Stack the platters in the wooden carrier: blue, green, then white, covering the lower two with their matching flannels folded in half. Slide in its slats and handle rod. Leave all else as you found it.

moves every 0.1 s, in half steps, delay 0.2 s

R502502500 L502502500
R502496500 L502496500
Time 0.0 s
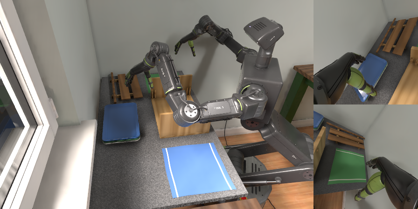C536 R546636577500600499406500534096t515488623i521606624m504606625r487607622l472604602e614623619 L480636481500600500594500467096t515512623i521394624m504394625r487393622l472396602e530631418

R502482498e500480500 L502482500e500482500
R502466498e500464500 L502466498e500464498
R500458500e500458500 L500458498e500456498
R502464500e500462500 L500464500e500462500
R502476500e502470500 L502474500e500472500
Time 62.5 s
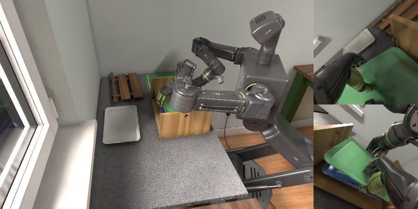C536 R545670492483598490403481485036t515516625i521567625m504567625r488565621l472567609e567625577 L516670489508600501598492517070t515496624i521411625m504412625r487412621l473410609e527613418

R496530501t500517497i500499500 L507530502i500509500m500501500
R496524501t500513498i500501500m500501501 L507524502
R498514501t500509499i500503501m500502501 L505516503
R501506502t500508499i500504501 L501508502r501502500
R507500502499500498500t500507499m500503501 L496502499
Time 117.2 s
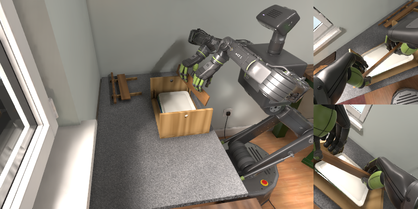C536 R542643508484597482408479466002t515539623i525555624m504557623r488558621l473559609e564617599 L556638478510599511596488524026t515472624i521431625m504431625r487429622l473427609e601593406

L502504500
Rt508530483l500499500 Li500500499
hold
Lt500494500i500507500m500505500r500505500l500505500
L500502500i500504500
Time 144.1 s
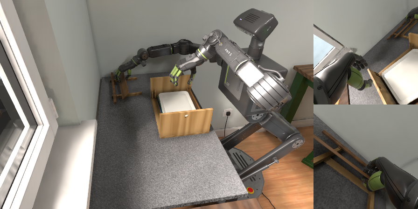C536 R444680571475596491409473469011t517542618i521567624m504570623r487575622l473577609e548637607 L529618457491600500600509501044t515483624i521424625m504424625r488424622l473421609e583585386

R500498500t500511496i500487497m500495499
R502490500t502520491i500487496m500494498
R502486500t502522490i499488496m500493498r500498500l500498500
R500486498i499485495m500491498r500494500l500494500
R498488498t503516493r501494498
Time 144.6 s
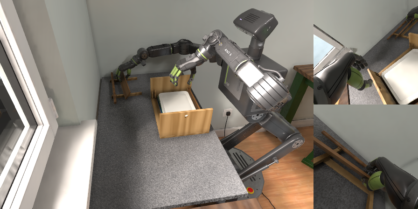C536 R444679571475597491408474469003t515543620i521560623m504562623r487565622l473567610e548636607 L529618457491600500600509501044t515483624i521424625m504424625r488424622l473421609e583585386

R500490498t503517492i500482493m501490496r501494498l500495500
R502492498t502519492i500481493m501490497l500497500e502488502
R502492498t501520491r500499500l500497500e502488502
R500494500e498494500
R500496498t501523489i497482492m500490496r500499500l500497499e500500500
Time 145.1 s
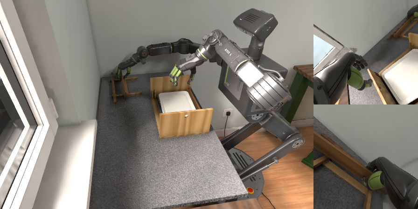C536 R444676571475597491409474469002t517542621i523559625m504559624r488559621l473559610e548634607 L529618457491600500600509501044t515483624i521424625m504424625r488424622l473421609e583585386

R500494498 Le504494501
R502490498r500496499l501498499
R502486498
R502486498
R500488500
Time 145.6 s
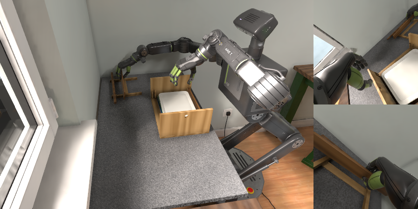C536 R443674571475597491409474469002t516542621i521559625m504558625r488557621l473557609e548633607 L529617457491600500600509501044t515483624i521424625m504424625r488424622l473421609e584584386

hold
hold
R502500498
R503496497
R509480490498502500500
R513462480494504499500t501522489m501490495l499500500
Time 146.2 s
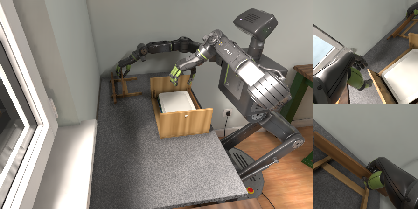C536 R443672571475597491408474469002t516542621i521559625m504557624r488557621l473556609e548633607 L529618457491600500600509501044t515483624i521424625m504424625r488424622l473421609e584584386

R519446471492506498500
R525436465490506498500
R528436457490504500500
R534440450492502500500
R545444438494500499500
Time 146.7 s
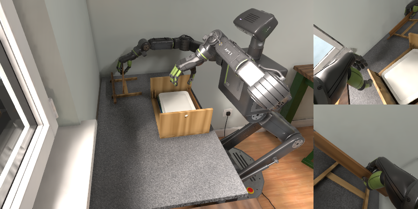C536 R449657562476596485407473476002t516542621i521559625m504557624r488557621l472556609e550629608 L529618457491600500600509501044t515483624i521424625m504424625r488424622l473421609e584584386

R551446428t500522490m500490494
R554450424496498499500
R557452423 L502502500
R562458426498496498500 L499502504500498500500
R566464425498494500500 L494504507
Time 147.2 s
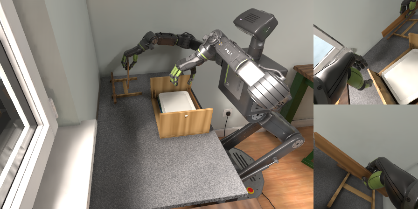C536 R461644546476595482407472476002t516541622i521559625m503557624r488556621l472556609e549626608 L529618457492600500600509501044t515483624i521424625m504424625r488424622l473421609e584584386

R569476430498494500500 L491508512500496498500
R575486433500492498500 L488510518501494496500
R583494435500492498500e495484495 L484512523501492496500
R586500438500492500500e495486495 L482512527501492496500
R590504439500490500500 L481514530501492494500
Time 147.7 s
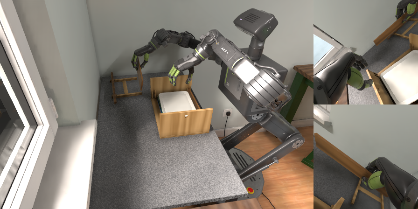C536 R480636526477595480408472472002t516541622i521559625m503557624r488556621l472556609e547623606 L526619461494600500600506505044t515483624i521424625m504424625r488424622l473421609e579583391

R590508438500490498500 L479514530499490494500
R583508443502490498500 L480514526499490496500
R573508449502492500500 L483514523501492496500
R553514457500494500500t499522489m501489494 L488516516
R530520468500496498500 L494518509500498500500
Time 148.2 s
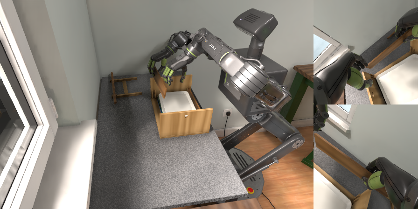C536 R503638510479595479411472464002t516541622i521559625m503557624r488556621l472556609e542621601 L521622469499600500599501514044t515483624i521424625m504424625r488424622l473421609e572582401

R516524475502498498500 L499522504
R506524481 L502522500
R503516488
L502504500
L502502500
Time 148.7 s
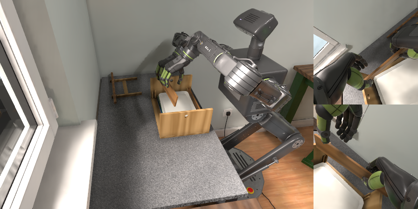C536 R510643503479596479412473462002t516541622i521559625m503557624r488556621l472556609e538622596 L519627471500600500599500515044t515483624i521424625m504424625r488424622l473421609e570583402

hold
hold
Rt499521490
L502512498502500500500t500494500i500504500m500505500r500505500l500505500
L504534499502502502500e500508490
L504546499502504502500t500495500i500504500r500505500l500505500
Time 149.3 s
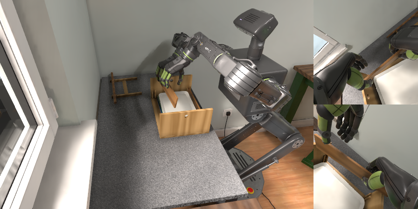C536 R510643503479596479412473462002t516541622i521559625m503557624r488556621l472556609e538622596 L519628471500600500599500515042t515482624i521424625m504425625r488425622l473422609e570584402

L500546498t500496500i500504500m500505500r500505500l500505500
L497534497t500496500i500504500r500505500l500505500
Rm502488493 Lt500496500i500504500m500504500r500505500l500505500
L500504500t500496500i500504500m500505500r500505500l500505500
L502502500t500496500i500504500r500505500l500505500
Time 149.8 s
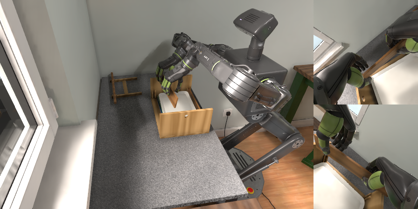C536 R510643503479596479412473462002t516541622i521559625m504557623r488556621l472556609e538622596 L519638470499600501599501513026t515473624i521432625m504433625r488434622l473432609e569587400

Lt500495500i500504500m500505500r500505500l500505500
Lt500495500i500504500m500505500r500506500l500505500
Lt500495500i500504500m500505500r500506500l500504500
L500504500t500495500i500504500m500505500r500506500l500505500
Lt500495500i500504500m500505500r500506500l500505500
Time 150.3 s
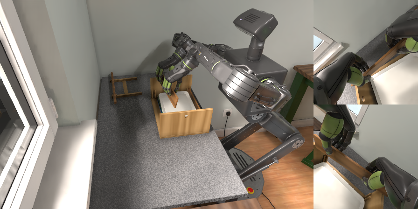C536 R510643503479596479412473462002t516541622i521558625m504557623r488556621l472556609e538622596 L519638470499600501599501513013t515467625i521438625m504440625r488442622l473439609e568587400

Lt500495500i500504500m500505500r500505500l500505500
Lt500495500i500504500m500505500l500505500
L502502498t500500499i500505500m500500499
Lt500492497i500503499m500502498r500502499
Lt502477491i500509496m500506497r500503499
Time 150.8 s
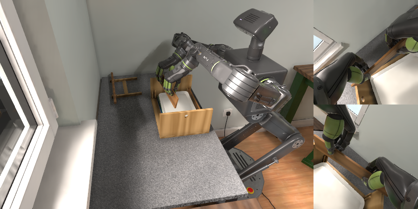C536 R510643503479596479412473462002t516541622i521558624m504557623r488556621l472556609e538622596 L519638470499600501599501513006t515465625i521443626m504445625r488448622l473447609e568588400

Lt504465484i499514493m500509496r500504498
Lt504463481i499517492m501510495
hold
Rt499511496i500491497m501494497 Lr501505498
Rt501500500i500500501m500499500r500499500 Lt503465482m500511495
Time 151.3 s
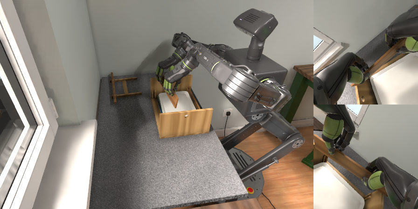C536 R510643503480596479412473462002t516541622i521558625m504557623r488556621l472556609e538622596 L519638470499600501599501513002t516461624i522443625m505445625r487448622l473447609e568588400

R498498510502498498500t500498500i500502500m500502500r500502500l500502500
R495496523507492497500t500496500i500504500m499504500r500505500l500505500 L500502500
R490492533511490496500t499488501i500511500m500509500r500509500l498513501 L500502500500498500500
R490490533514488493500t499484502i500516500m500514501r500514501l500513501
R489488528514486491500i500511500l500511500e515484514 L500500500
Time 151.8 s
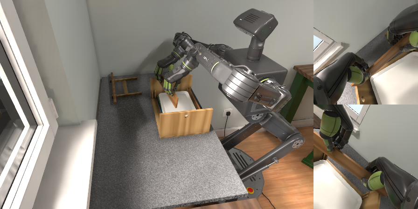C536 R508642508483597484413478455019t516532623i521567625m504564624r488563621l471566609e541622600 L519638471499600501599501514002t516461624i522443625m504446625r487449622l473447609e568588400

R491488521512486491500t500493501i500503500m500506501r500508500l501507500 Lt502466482i498519492r501503498
R493488515513488489500t500497500 L500500500500498500500
R491488512513488489500t500498500i500498500r500502500 L498500500
R491490510512488491500 L498500500498498498500i494519491r501506497
R494492509510490492500
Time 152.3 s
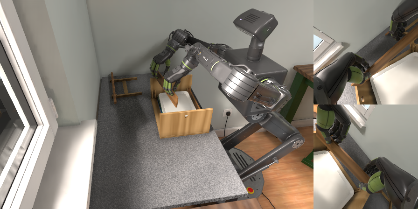C536 R506638514495600495418493443037t515521624i521573625m504573625r488574621l472575610e542618601 L518638471499600500599501515002t517461624i526443625m503446625r487448622l473447609e568588401

R497494505508494494500
R498496502505496495500
L500502498t501467483i503518493m501511494
R502502500500500498500
hold
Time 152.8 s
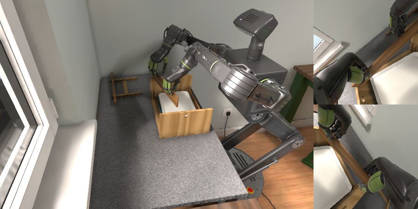C536 R505637515500600500421500438037t515521624i521574625m504573625r488574621l472575610e540617598 L518638471500600500599500515001t517460624i517443625m503446625r487449621l473447609e568587401

Ri500499500 Lt499467483i501518492m502511494r501505498
hold
Ri500498500
R497502497t500505500i501500500m500495500r500495500l500496500
R489502495i500501500
R484504496t500505500i500501500m500495500r500495500l500496500
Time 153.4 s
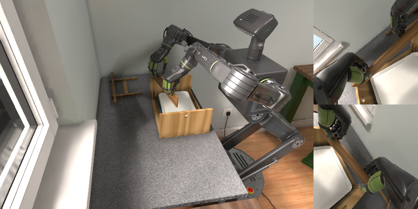C536 R504637515500600500421500439033t515523624i521573625m504570625r488571621l472573610e540617598 L518638471500600500599500515001t518461624i521443625m503446625r488449621l473447609e568588401

R488504497t500504500m500495500r500495500l500495500 Lt497467483
R494504499t500504500m500495500r500495500l500495500
R498502500t500504500m500495500r500495500l500495500
Rt500504500m500495500r500495500l500494500
Rt500504500m500495500r500495500l500494500
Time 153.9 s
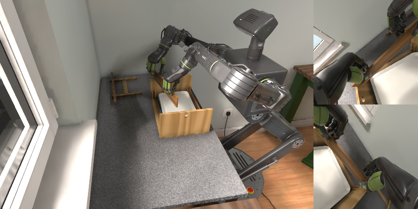C536 R502638514500600500421500439024t515529624i521574625m504563625r488564621l472566610e539617597 L518638471500600500599500515001t517461624i521443625m503446625r488449621l473447609e568588401

Rt500504500m500495500r500495500l500494500
Rt500504500m500495500r500495500l500494500
Rt500504500m500495500r500495500l500494500 Lt496467482m502512493
Rt500504500m500495500r500495500l500494499
R500504498t500504500m500495500r500495500
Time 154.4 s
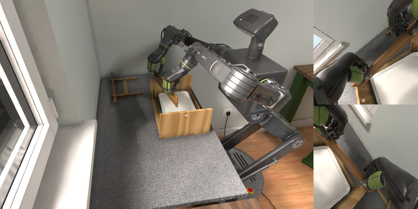C536 R502638514500600500421500439014t515535625i521574625m504555626r487555622l472556610e539617597 L518638471500600500599500515001t517461624i521443625m505446625r488449621l473447609e568587401

Rt500506498i500497500m500498499r500504500l500505500 Lm499511494
Rt502519492i500489498m500495497l500507500
R502502500t503531485i499483496m501492495
Rt503531483i499484495m501488493 Lt495467483
Rt502528485i500489496m502483491r500498500l500499500
